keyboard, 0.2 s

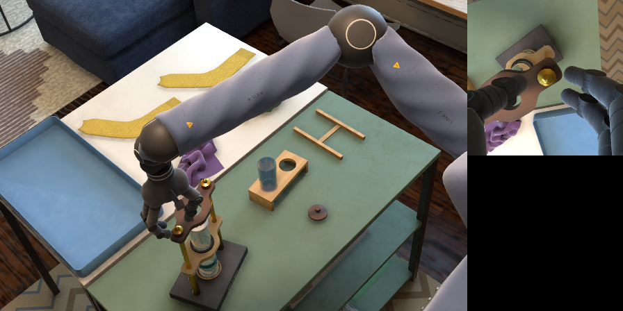R -279 1216 915, 1 100 0, -88 1 -47, 41, tips 0 -33 177, 15 32 178, -15 31 178. Camera 1576, -8 73 67, 99 11 0

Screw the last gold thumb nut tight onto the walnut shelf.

> f1 q18 x1
